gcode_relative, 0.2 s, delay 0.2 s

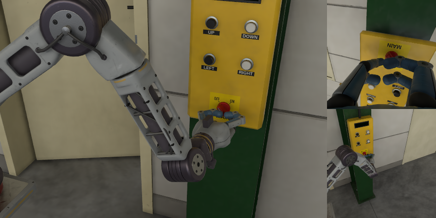R 636 -581 212, 98 -21 0, 20 96 -17, 0, tips 0 0 147, 18 11 108, -18 11 108, -18 -11 108. Camera -229 -704 726, 82 29 -50, 34 -94 0

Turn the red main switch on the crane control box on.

G91 G1 X6.1 Y0.6 Z-1.0
